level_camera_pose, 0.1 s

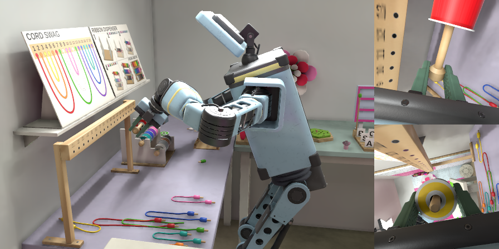R -171 402 1456, -50 6 -86, 2 100 6, 57. L -199 406 1284, -65 74 14, 74 67 -10, 24. Base. Camera 685, -1 29 96, 100 2 0
R457600614450506414502600506057 L450602571435574514574567490024 B500500500

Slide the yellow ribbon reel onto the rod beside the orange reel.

R457600614450506414502600506047 L450602571435574515574567490000
